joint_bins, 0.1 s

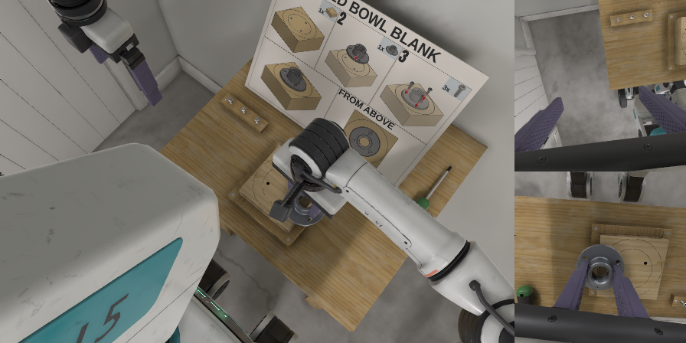R joints 102 16 -90 102 -77 92 -90, 386 -10 899, -1 0 -100, 8 100 0, 40. L joints 1 124 21 112 130 -95 30, 330 358 1038, 0 0 -100, 0 -100 0, 128. Torso joints 257. Base. Camera 196 -101 1641, 23 25 -94, 65 -76 -5

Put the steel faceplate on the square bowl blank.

127 120 127 119 127 128 124 59 128 128 128 128 128 128 128 255 128 128 128 128
